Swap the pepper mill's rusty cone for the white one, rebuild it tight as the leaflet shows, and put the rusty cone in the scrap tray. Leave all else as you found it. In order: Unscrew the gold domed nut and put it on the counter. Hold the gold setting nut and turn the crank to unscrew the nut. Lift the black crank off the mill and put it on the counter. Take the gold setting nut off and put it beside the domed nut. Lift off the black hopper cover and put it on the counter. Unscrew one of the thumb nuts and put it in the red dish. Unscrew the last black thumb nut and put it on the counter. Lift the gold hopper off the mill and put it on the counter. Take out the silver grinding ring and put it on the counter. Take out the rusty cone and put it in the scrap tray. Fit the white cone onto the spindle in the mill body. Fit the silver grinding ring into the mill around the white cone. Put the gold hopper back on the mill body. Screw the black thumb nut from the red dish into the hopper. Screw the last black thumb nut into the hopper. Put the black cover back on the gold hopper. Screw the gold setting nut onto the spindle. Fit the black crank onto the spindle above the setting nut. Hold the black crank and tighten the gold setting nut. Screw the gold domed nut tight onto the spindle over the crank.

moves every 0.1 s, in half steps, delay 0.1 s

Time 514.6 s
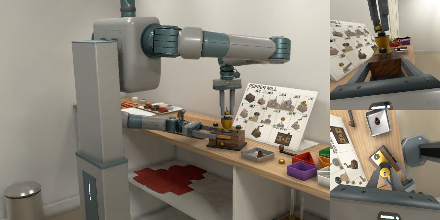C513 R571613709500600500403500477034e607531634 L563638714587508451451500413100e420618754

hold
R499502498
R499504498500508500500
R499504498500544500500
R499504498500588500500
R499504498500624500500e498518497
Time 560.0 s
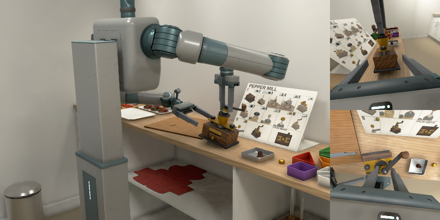C513 R570608711499600501554502416045e604546631 L547626733571532437434501425128e417593791

hold
L512504489
L523510480
L532514471
L537516468
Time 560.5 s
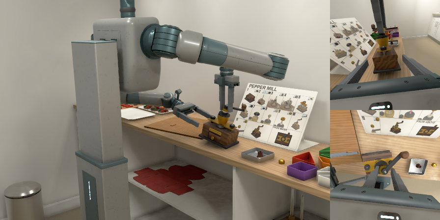C513 R570608711499600501554502416045e604547631 L549627731571532437433501425128e418594791

L539516467
L539516467500498500494
L536516466
L533516470
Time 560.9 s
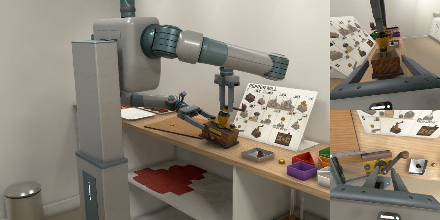C513 R570608711499600501554502416045e604546631 L555630727571532437434501425122e424597788

L524510477
L514504485
hold
L502500495501500502460
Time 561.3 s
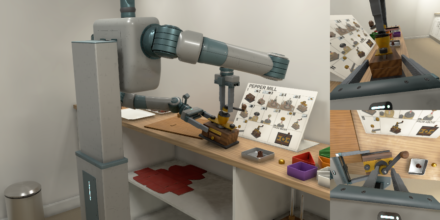C513 R570608711499600501554502416045e604546632 L558632724571532438434501425122e428599785

L500500496501500502460
L500498496500500500476
L502498499502500499500
hold
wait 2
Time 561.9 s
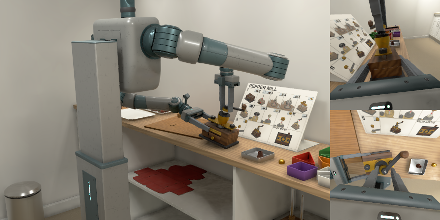C513 R570608711499600501554502416045e604547632 L558632723571532437434501425100e429599785

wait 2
L503496498503500501500
hold
L502494496
L502494496503498501500
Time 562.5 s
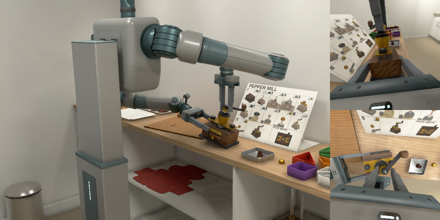C513 R570608711499600501554502416045e604546632 L558632723570533437433500425100e429599786

R506502490497500499504 L502492496503498501500
L502492496503498501500
R503502494499500498500 L502490496503498501500
hold
